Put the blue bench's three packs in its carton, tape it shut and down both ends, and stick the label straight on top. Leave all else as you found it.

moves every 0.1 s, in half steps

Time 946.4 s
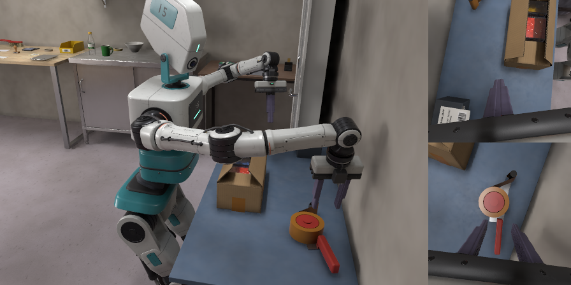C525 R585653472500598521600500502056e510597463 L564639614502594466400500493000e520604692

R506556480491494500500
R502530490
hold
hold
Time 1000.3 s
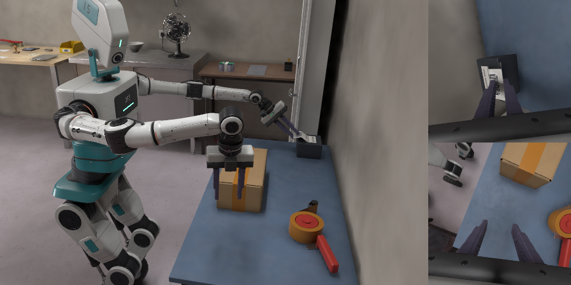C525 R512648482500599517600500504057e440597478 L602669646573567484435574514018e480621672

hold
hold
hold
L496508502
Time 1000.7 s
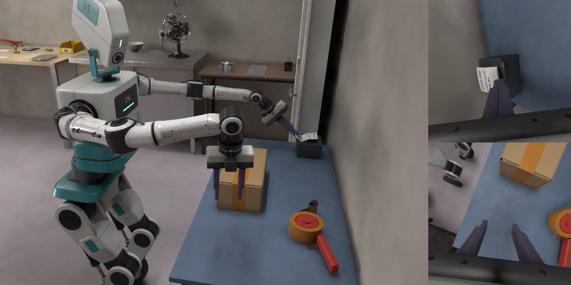C525 R513648482500599517600500504057e440597478 L603668646574566484435575513000e480621672

L494494501
L490472503
L495438503
L498414501
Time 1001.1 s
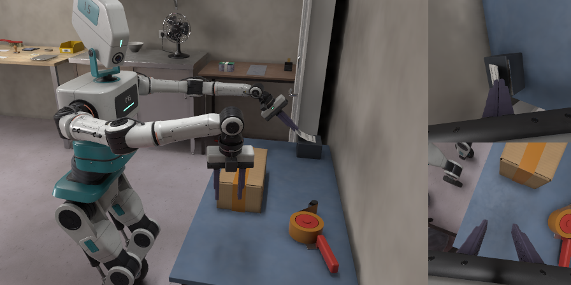C525 R513649482500599517600500504057e440597478 L602659646573567484435574514000e480618674

L501400497
L499398494
L483406475
L466422452
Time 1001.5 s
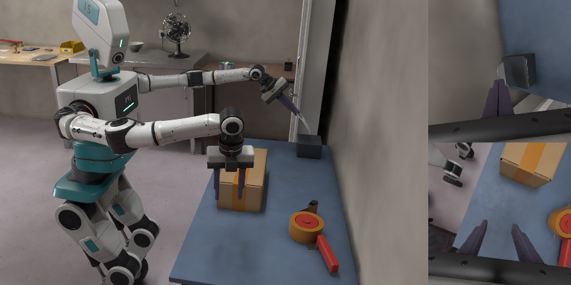C525 R513649482500599517600500504057e440597478 L599638642573567484434574514000e480608674

L449454436
L439484423
L435500416
L434502414
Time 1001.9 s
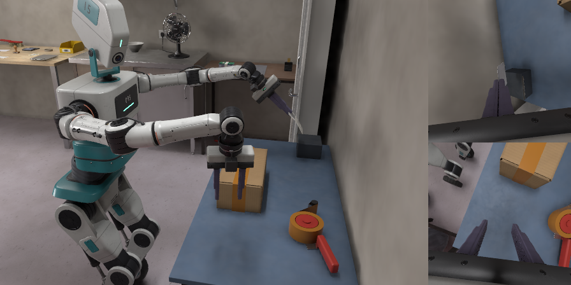C525 R513649482500598517600500504057e440597478 L586634625573567485435574514000e479607679

L432502413
L433502415501500502500
L433502415
L432502413
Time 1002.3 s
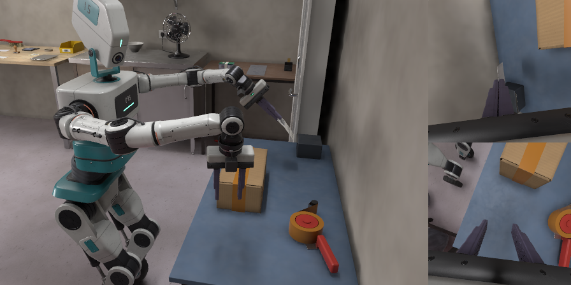C525 R513649482500599517600500504057e440597478 L571634606573567485435574514000e479607677

L433502415
L434502414500498500500
L434502414
L433502415
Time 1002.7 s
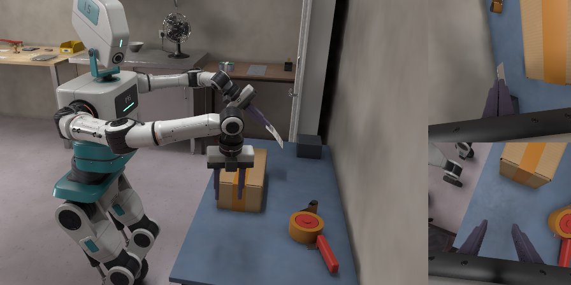C525 R513649482500599517600500504057e440597478 L556634587573567486435575513000e482606668

L433500417
L433500417
L433500415
L436500418
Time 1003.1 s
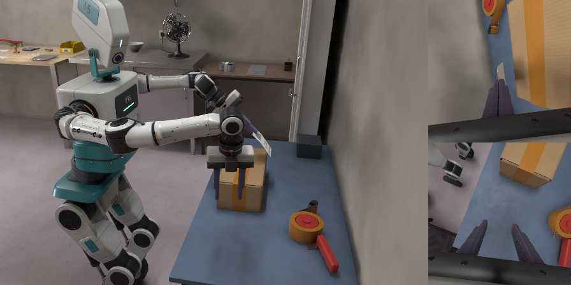C525 R513649482500599517600500504057e440597478 L541634569573567486435574513000e485604654

L448500434
L462502454
L480502476
hold
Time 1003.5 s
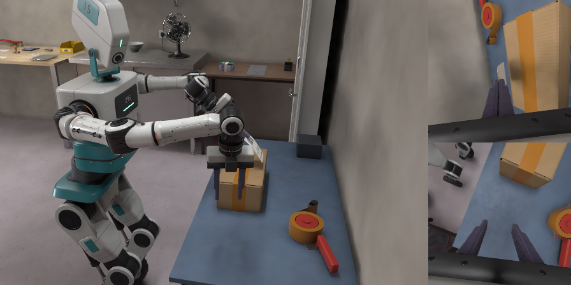C525 R513649482500599517600500504057e440597478 L534634560573567486435574513000e485603644

hold
hold
hold
L497520499
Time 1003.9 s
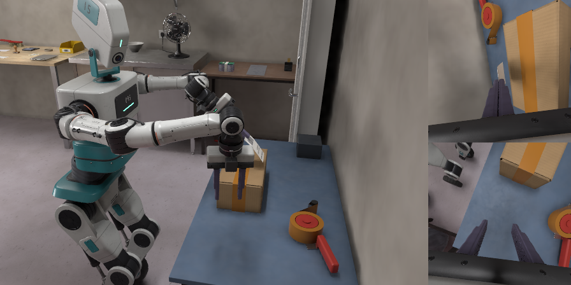C525 R513649482500599517600500504057e440597478 L534634560573567486434574513000e485603644

L496542500
L491552500
L487548502499502498500
L479544503498502496500
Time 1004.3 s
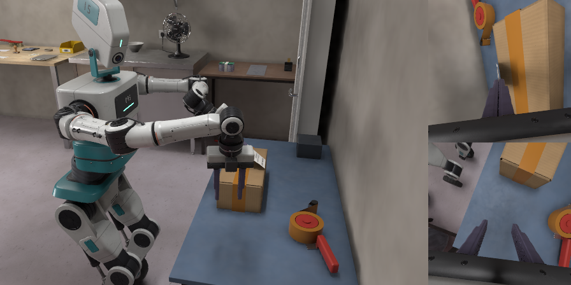C525 R513649482500598517600500504057e440597478 L532645561574566485435575513000e485608645

L476540505499500494500
L476538505499500494500
L478534504498500492500
L482534504497500490500
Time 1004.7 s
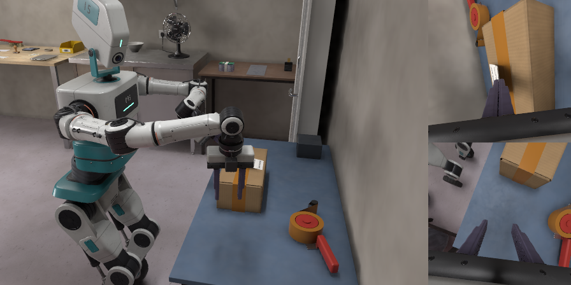C525 R513649482500598517600500504057e440597478 L527653562577561484440579512000e485614647

L486532502497500490500
L490528503499500494500
L492520502501500497500
L494512501
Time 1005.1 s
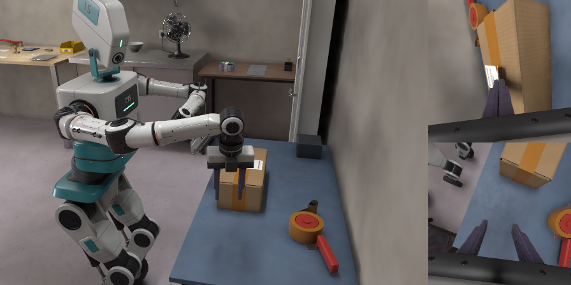C525 R513649482500598517600500504057e440597478 L525658562581557483444582511000e484617647

L494508501501500502500
hold
hold
L500500500500500500500
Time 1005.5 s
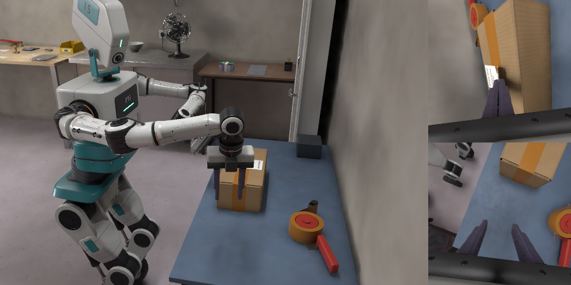C525 R513649482500599517600500504057e440597478 L525658562581556483445583511000e484618647

hold
hold
hold
L500500500501500502514
